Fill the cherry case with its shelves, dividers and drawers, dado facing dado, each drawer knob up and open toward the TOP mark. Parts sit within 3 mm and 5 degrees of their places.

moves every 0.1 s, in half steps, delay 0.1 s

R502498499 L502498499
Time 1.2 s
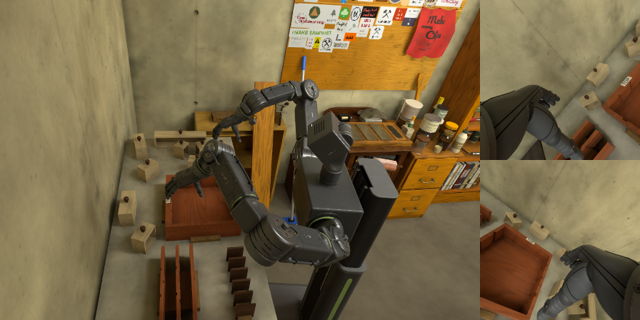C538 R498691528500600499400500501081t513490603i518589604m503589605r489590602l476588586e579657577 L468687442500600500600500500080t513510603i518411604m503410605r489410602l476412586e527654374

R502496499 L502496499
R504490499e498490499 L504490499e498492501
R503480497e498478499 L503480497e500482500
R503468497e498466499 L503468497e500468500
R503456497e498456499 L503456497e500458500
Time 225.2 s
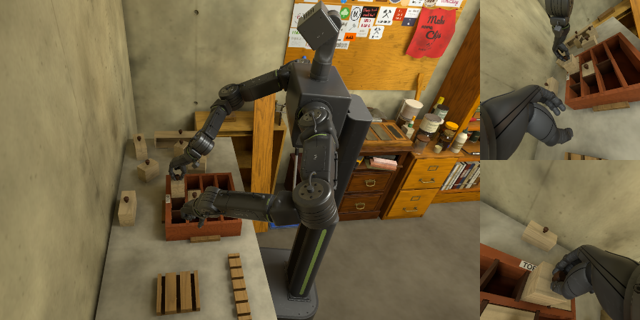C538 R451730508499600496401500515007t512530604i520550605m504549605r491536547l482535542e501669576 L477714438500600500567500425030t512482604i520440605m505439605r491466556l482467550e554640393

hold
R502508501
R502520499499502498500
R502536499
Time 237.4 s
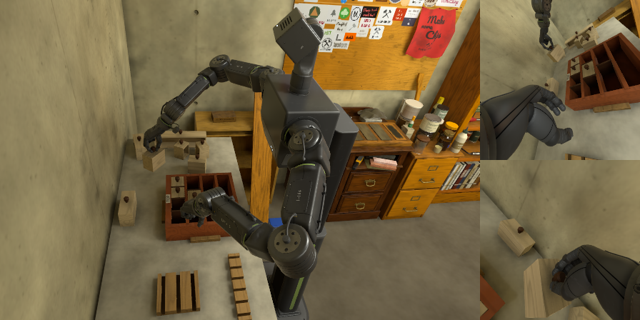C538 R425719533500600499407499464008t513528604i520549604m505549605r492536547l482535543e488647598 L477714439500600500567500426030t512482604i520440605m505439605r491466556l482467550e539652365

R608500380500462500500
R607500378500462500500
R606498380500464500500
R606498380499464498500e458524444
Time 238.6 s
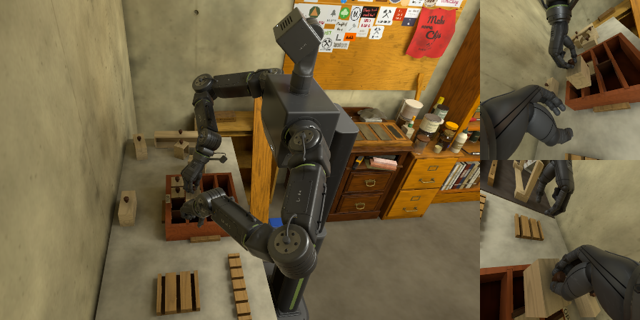C538 R471721480499600500441499419008t513529604i520549604m505549605r492536547l482535543e473660572 L477714438500600500567500426030t512482604i520440605m505439605r491466556l482467550e539652365

R510528497
hold
hold
R501500502
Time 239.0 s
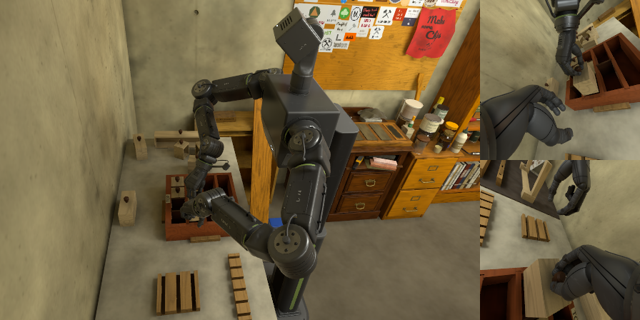C538 R473726478499600500443499418008t513529604i520549604m505549605r492536547l482535543e473663569 L477714438500600500567500426030t512482604i520440605m505439605r491466556l482467550e539652365

hold
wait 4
Rt500513496i498492497
R501498504
hold
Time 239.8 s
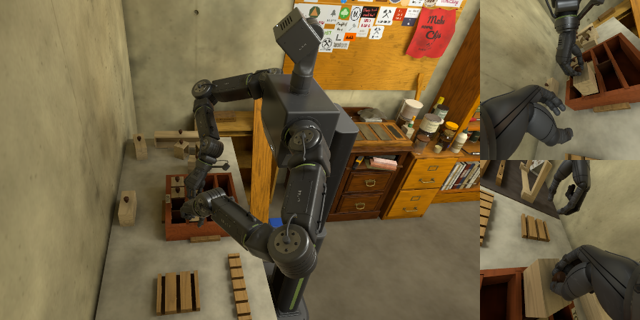C538 R473726478499600500443499418008t513528604i520548604m505549605r492536547l482535543e473664570 L477714438500600500567500426030t512482604i520440605m505439605r491466556l482467550e539652365

hold
hold
R505502503502502499500
R505506503504504501500
R505508503506504500500
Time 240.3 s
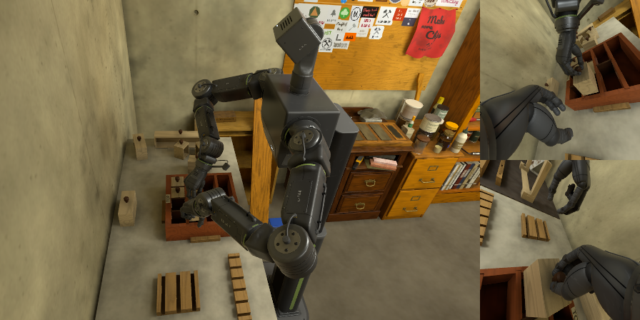C538 R473727478499600501442500418008t513528604i520548604m505549605r492536547l482535543e473664569 L477714438500600500567500426030t512482604i520440605m505439605r491466556l482467550e539652365

R504508501
R502506501
R502506501
R502506501
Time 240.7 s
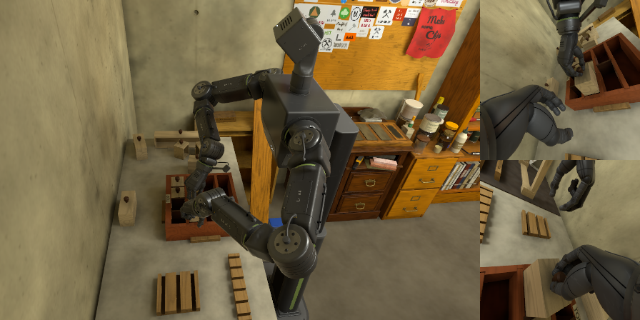C538 R473728478499600503441502419008t512528604i520548604m505549605r492536547l482535543e473665568 L477714438500600500567500426030t512482604i520440605m505439605r491466556l482467550e539652365

R502506501
R502506501
R501506502
hold
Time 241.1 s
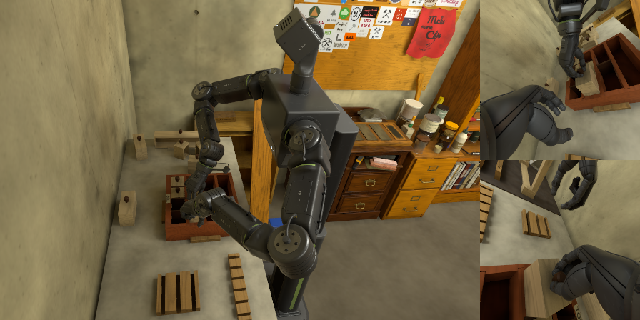C538 R473729478499600503441502419008t512528604i520548604m505549605r492536547l482535543e474665568 L477714438500600500567500426030t512482604i520440605m505439605r491466556l482467550e539652365

hold
R503500503
hold
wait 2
R502508499
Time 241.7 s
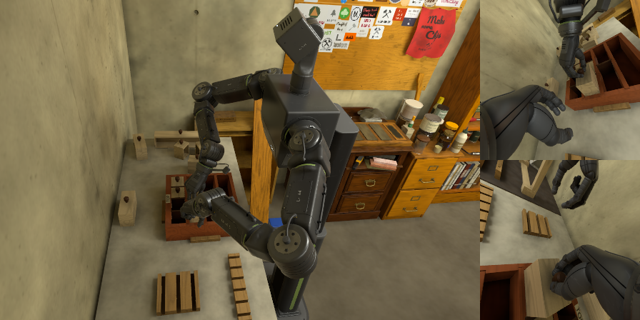C538 R473730478499600503441502419008t512528604i520548604m505549605r492536547l482535543e474666568 L477714438500600500567500426030t512482604i520440605m505439605r491466556l482467550e539652365

R502520499
R502536499
R502546501
R502554501
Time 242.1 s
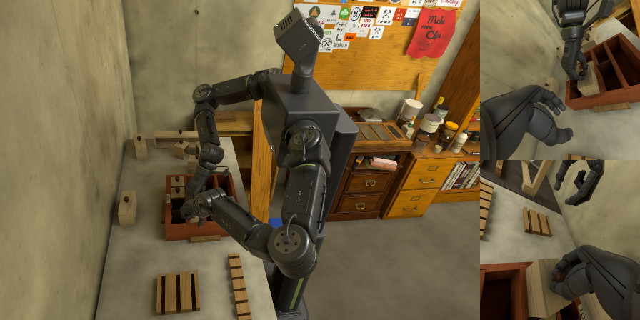C538 R473735478499600503441502419008t512528604i520548604m505549605r492536547l482535543e475668567 L477714438500600500567500426030t512482604i520440605m505439605r491466556l482467550e539652365

R502556501e510524491
R502552501
R502546501t500511497i498494498m500495498
R501534502t500504499i499498499m500498499
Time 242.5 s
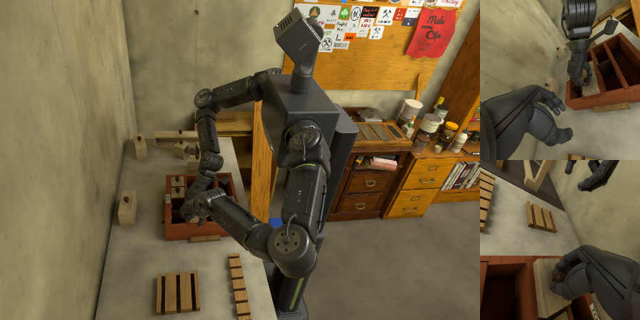C538 R473744478499600503441502419008t512528604i520548604m505549605r492536547l482535543e477673566 L477714438500600500567500426030t512482604i520440605m505439605r491466556l482467550e539652365

R503524503500502500500t500499500i500501500m500501500
R502512501t500499500m500502500
Rt500498500i501502500m500502500
Rt500498500i500503500m500503500
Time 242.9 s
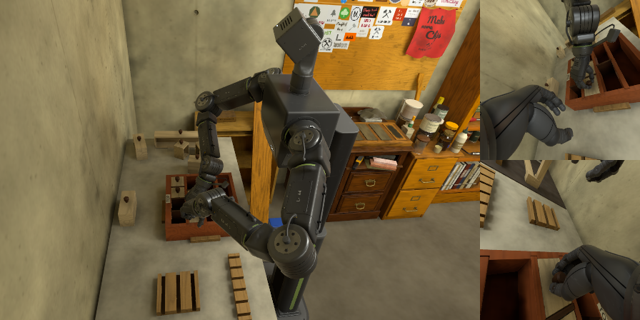C538 R473747478499600503441502420011t512526604i520550604m505550605r492536547l482535543e478674565 L477714438500600500567500426030t512482604i520440605m505439605r491466556l482467550e539652365

Rt500494500i500507500m500508500r500499501l500500501
Rt500488500i501514501m500514500r500500503l501498502
Rt501487500i500515501m500514500r500499504l500498504
Ri499514501m501511500l500499503
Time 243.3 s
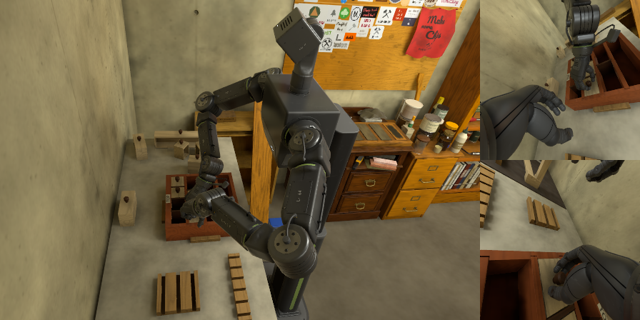C538 R473747478499600503441502420032t512516604i520560605m505563605r492536550l482533545e478674565 L477714438500600500567500426030t512482604i520440605m505439605r491466556l482467550e539652366

Rt500499500i499511500m501502500r500498504l500500502
R501486502m500497500r500499504l501500501
R499460504t500503500i500504500r500499503l500500501
R498434520500506500500i500498501l500500501
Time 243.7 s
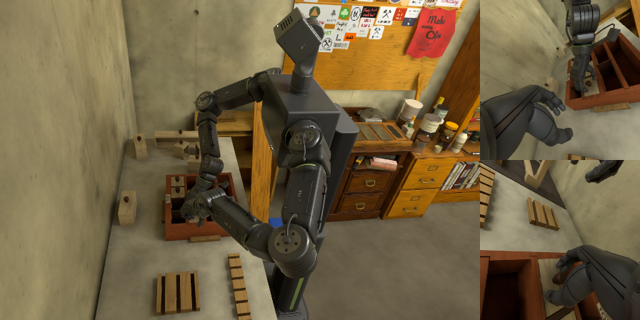C538 R473746478500600503441502420040t513515604i519570605m505564605r492534554l482533547e478674565 L477714438500600500567500426030t512482604i520440605m505439605r491466556l482467550e539652365

R496420549498514501500i500494501r500500501l500500501e495454554
R494430590498524501500i500493500l500500501
R491454628498536499500l500500501
R488478654498544499500l500500501
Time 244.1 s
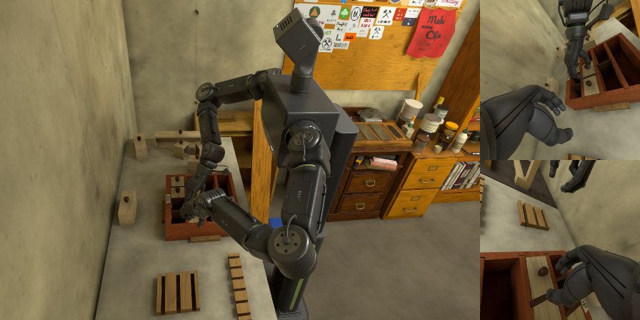C538 R472734490500600502432501427035t513516604i519563605m505563605r492534555l482533548e479667578 L477714438500600500567500426030t512482604i520440605m505439605r491466556l482467550e539652365

R485490665498548499500l501500502e582456632
R484496668498550501500e588450620
R483498666498550501500e591442608
R483500664498550501500
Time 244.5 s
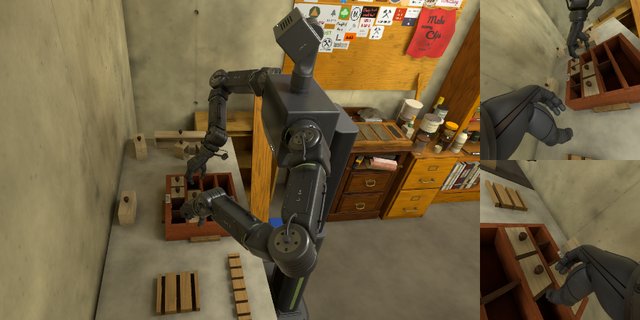C538 R470732514500600500416500446034t513516604i519563605m505563605r492534555l482533550e490661595 L477714439500600500567500426030t512482604i520440605m505439605r491466556l482467550e539652365

R483500666498548501500
R483500666500548500500
R483500666502548499500
R484500662502548499500
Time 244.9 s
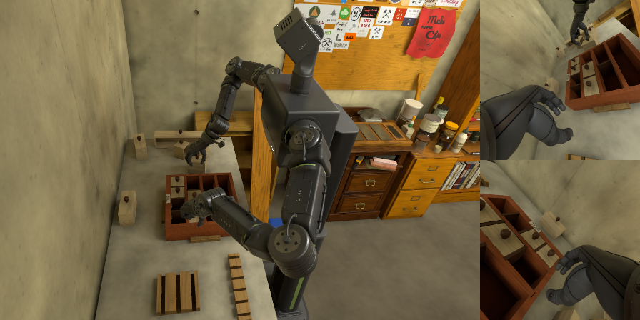C538 R466732541500600498404500472034t513516604i519563605m505563605r492534555l483533550e506651610 L477714438500600500567500426030t512482604i520440605m505439605r491466556l482467550e539652365

R488502654502546499500
R491510628501538502500
R496522589501526502500
R498524549501516502500
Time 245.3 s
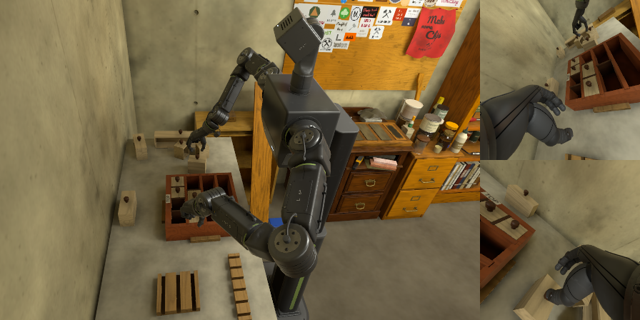C538 R464734566500600498400500496034t513516604i519563605m505563605r492534555l483533550e519642616 L477714439500600500567500426030t512482604i520440605m505439605r491466556l482467550e539652366

R500518521
R502508506502502499500
hold
hold
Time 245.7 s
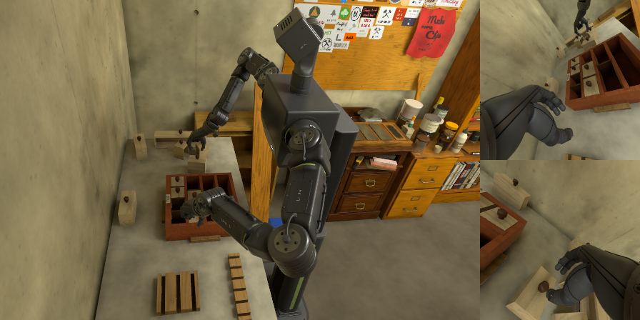C538 R464737570500600499400500501034t513516604i519563605m505563605r492534555l483533550e519642616 L477714439500600500567500426030t512482604i520440605m505439605r491466556l482467550e539652366

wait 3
R501498498
R501498496
hold
hold
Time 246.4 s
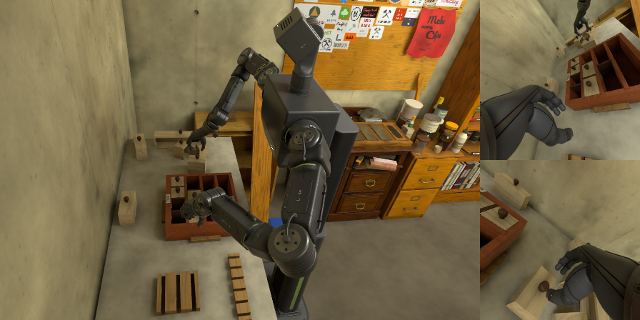C538 R464736570500600499400500501034t513516604i519563605m505563605r492534555l483533550e519642616 L477714439500600500567500426030t512482604i520440605m505439605r491466556l482467550e539652366

hold
R504520501
R505538503
R507552502
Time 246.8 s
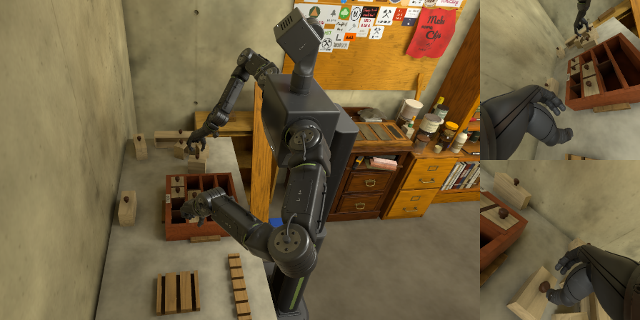C538 R464738570500600499400500501034t513516604i519563605m505563605r492534555l483533550e519642616 L477714439500600500567500426030t512482604i520440605m505439605r491466556l482467550e539652366

R506552500t500502500i500498500m500498500
R504546501499500502500t500507500i500493500m500493500
R504540501t500511500i500489500m500489500
R504526499t500511500i500489500m500489500
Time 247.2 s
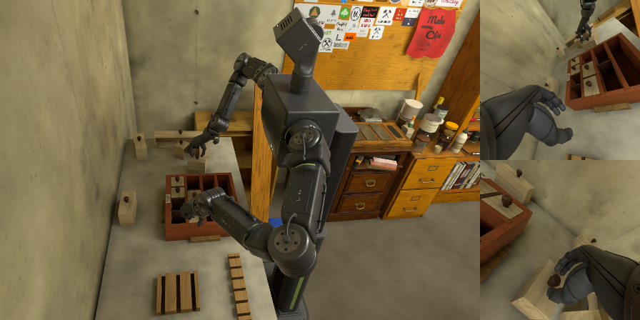C538 R464747570499600499400499501022t513522604i520556605m505557605r492534555l483533550e515648614 L477714439500600500567500426030t512482604i520440605m505439605r491466556l482467550e539652366

Rt500501500i501500500m500499500
Rt500505498i500499499m500499499r500500499l500500499
R502500499t501511496i499496498m500497498r500500497l500500498
Rt502517495i499491498m500492497
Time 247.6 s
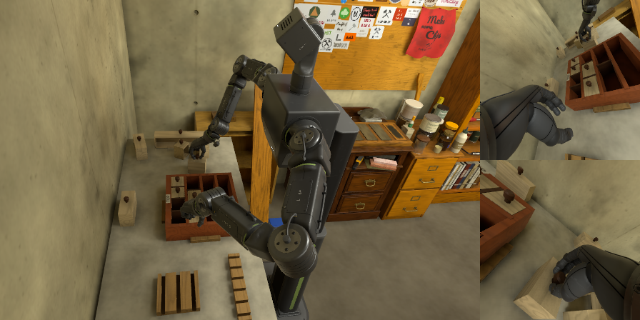C538 R465749570499600499400499501014t513527604i520553605m505553604r492534555l482533550e514649613 L477714439500600500567500426030t512482604i520440605m505439605r491466556l482467550e539652366

Rt501513496m500492497l501500498
Ri499493498r500500498l501500498
Rt501513496i499493498r500500498
Rm500493498r500500498l500500498
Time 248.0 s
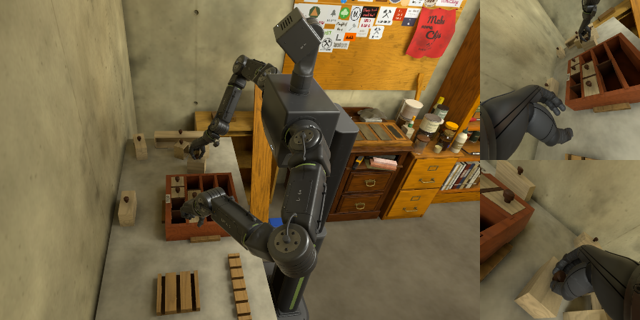C538 R464749570499600499400499501009t513530603i520551605m505551604r492534552l483533547e514649613 L477714439500600500567500426030t512482604i520440605m505439605r491466556l482467550e539652366

Rt501513495r500500498l500500498
Rt501513495i498492497m500492497r500500498
R502496499
R502484499r499501498l500501498
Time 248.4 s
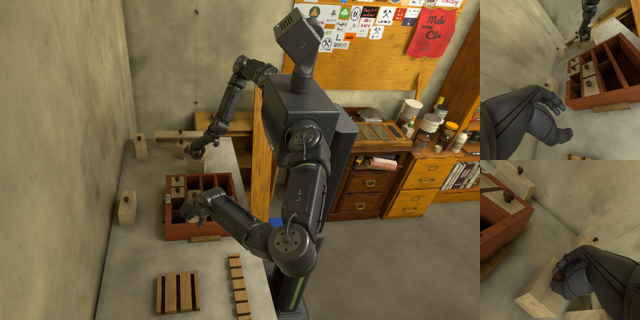C538 R464749570499600499400499501009t513530603i520551605m506551605r492534549l483533545e514649613 L477714439500600500567500426030t512482604i520440605m505439605r491466556l482467550e539652366

R502468499
R502446499
R502426501
R504408499
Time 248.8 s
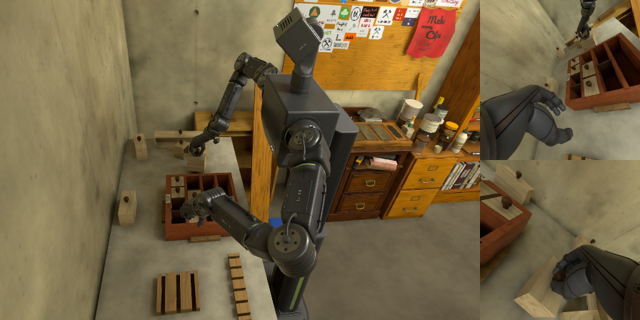C538 R464743570499600499400499501008t513530603i520550604m506551605r491535548l482534543e516647614 L477714439500600500567500426030t512482604i520440605m505439605r491466556l482467550e539652366

R502400499
R502402499
R502412501
R504428501
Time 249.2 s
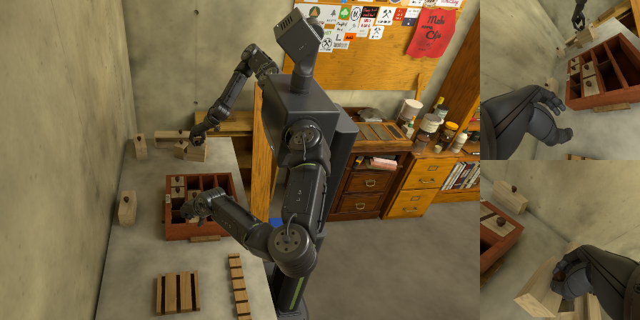C538 R464727570499600499400499501008t513530603i520550604m506551605r491535548l482534543e523638617 L477714439500600500567500426030t512482604i520440605m505439605r491466556l482467550e539652366

R502446499500500500500t500514495i499493498r500501499l500501499e529478506
R502468499e518492505
R502484499
hold
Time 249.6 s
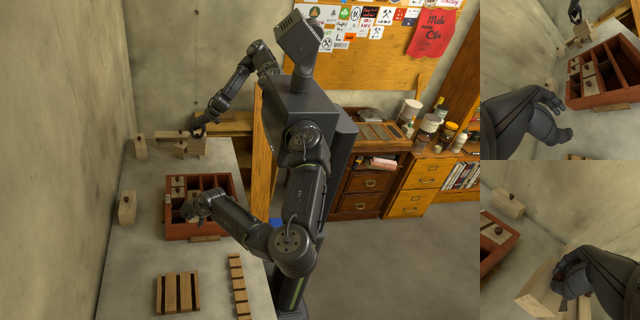C538 R465719570499600499400499501008t513530603i520550604m506551605r491535547l482535543e529633618 L477714439500600500567500426030t512482604i520440605m505439605r491466556l482467550e539652365

hold
hold
R503500491500490500500
R502500479500478500500
R502500464500460500500
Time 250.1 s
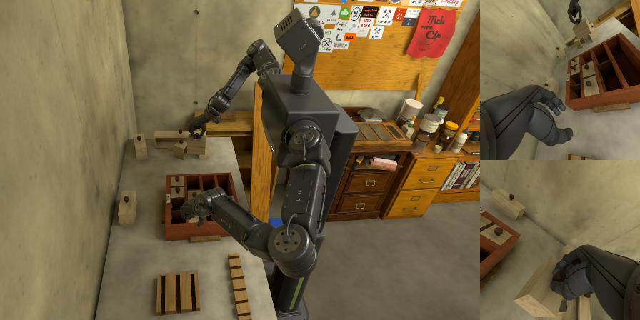C538 R465719570499600499400499500008t513530603i520550604m506551605r491535547l482535542e529633618 L477714439500600500567500426030t512482604i520440605m505439605r491466556l482467550e539652365

R502500451500448500500
R501498441500434500500
R503498434500426500500
R503498432500422500500
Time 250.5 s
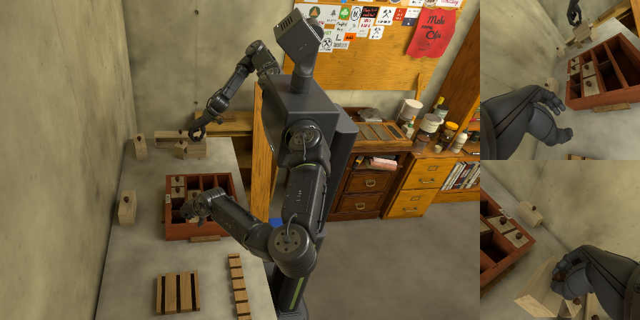C538 R465719563500600499404500473008t513530603i520550604m506551605r491535547l482535542e527634618 L477714439500600500567500426030t512482604i520440605m505439605r491466556l482467550e539652365

R501498429498422501500
R501498429498420501500
R501496427499420502500
R501496429499420502500
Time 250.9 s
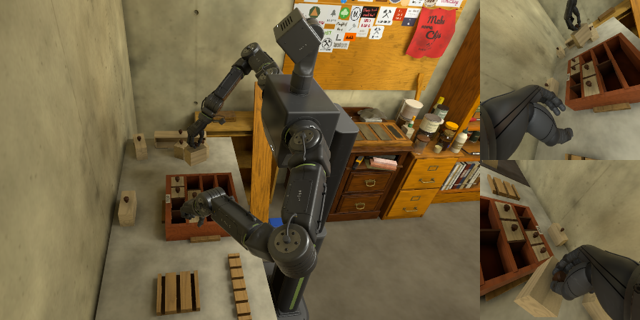C538 R465719551501600499425500434008t513530603i520550604m506551605r491535547l482535542e522637617 L477714439500600500567500426030t512482604i520440605m505439605r491466556l482467550e539652365

R501496429499420502500
R504496430498420501500e438534475
R504496430500420500500e429534467
R503496432500422500500e428534463
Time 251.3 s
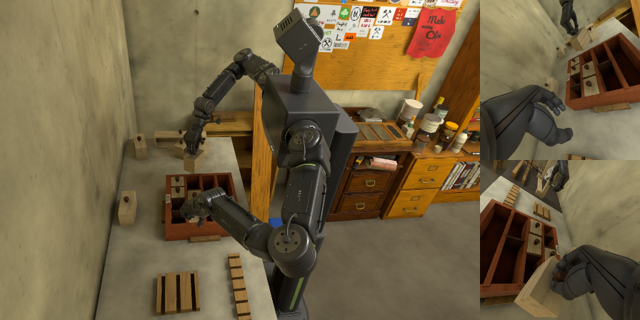C538 R465719540500600499463499407008t513530603i520550604m506551605r491535547l482535542e513643614 L477714439500600500567500426030t512482604i520440605m505439605r491466556l482467550e539652365

R504500436500428500500e429534459
R502512445498440501500
R504528457498452501500t502514495i499494498m499492496r500501500
R503538474500470500500
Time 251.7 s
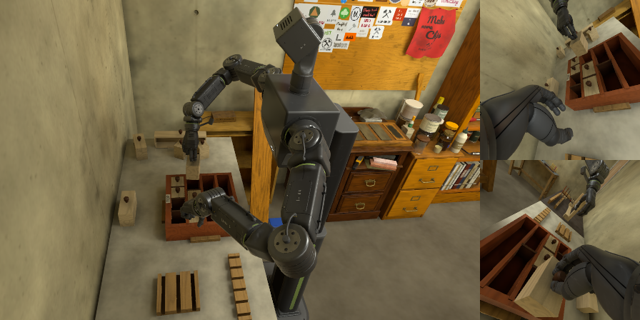C538 R465719529501600499504499400008t513530603i520550604m506551605r491535547l482535542e502649608 L477714438500600500567500426030t512482604i520440605m505439605r491466556l482467550e539652366

R502540487500484500500
R503528497
hold
hold
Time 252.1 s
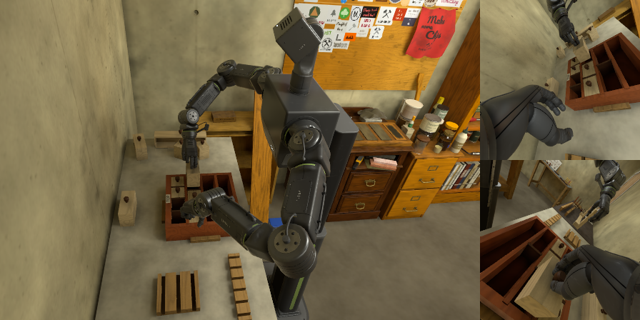C538 R465726525501600499518499402008t513530603i520550604m505551604r492536547l482535542e497653604 L477714438500600500567500426030t512482604i520440605m505439605r491466556l482467550e539652366

hold
hold
R502502501502502501500
R504506501502504501500
R504508501
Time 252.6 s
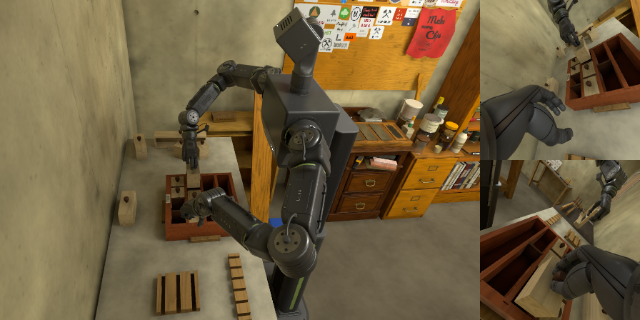C538 R465726525501600499518499402008t513530603i520550604m505551604r492536547l482535542e497654604 L477714438500600500567500426030t512482604i520440605m505439605r491466556l482467550e539652365

R504508501
R502506501
R502506501
R502506501
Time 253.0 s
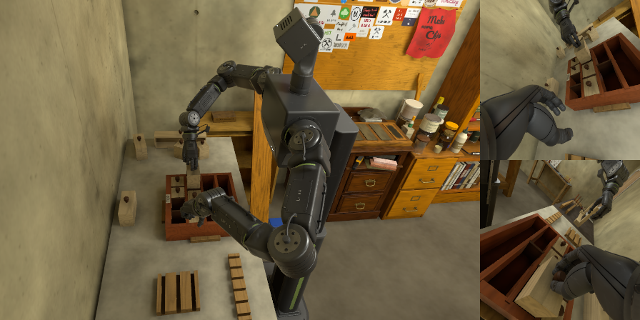C538 R465728526500600500516500401008t513530603i520550604m505551604r492536547l482535542e497654604 L477714438500600500567500426030t512482604i520440605m505439605r491466556l482467550e539652365

R504508499
R504508499
R504506499
hold
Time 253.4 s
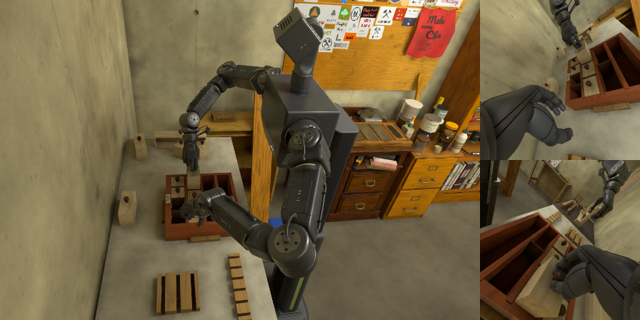C538 R465730526500600500516500401008t513530603i520550604m505551604r492536547l482535542e497655603 L477714438500600500567500426030t512482604i520440605m505439605r491466556l482467550e539652365

R502500501
hold
hold
hold
R502508499499500498500
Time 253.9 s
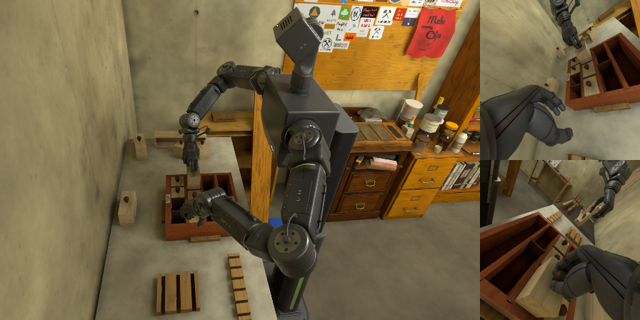C538 R465730526500600500516500401008t513530603i520550604m505551604r492536547l482535542e497655603 L477714438500600500567500426030t512482604i520440605m505439605r491466556l482467550e539652365

R501520498
R501536498
R502548499
R502554499
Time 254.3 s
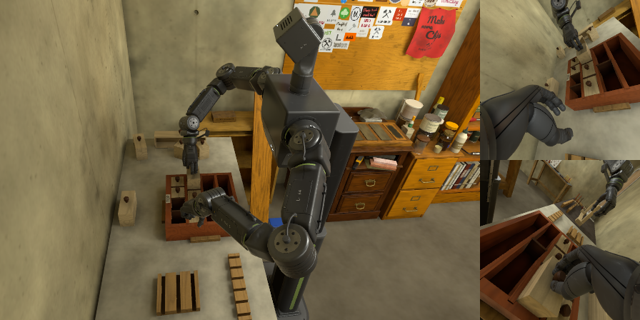C538 R465734526501600500516500401008t513530603i520550604m505551604r492536547l482535542e497656602 L477714438500600500567500426030t512482604i520440605m505439605r491466556l482467550e539652365

R502556501
R502552501
R502546501t501510497i499496499m500494498
R502536499t500504499i500498500m500498499
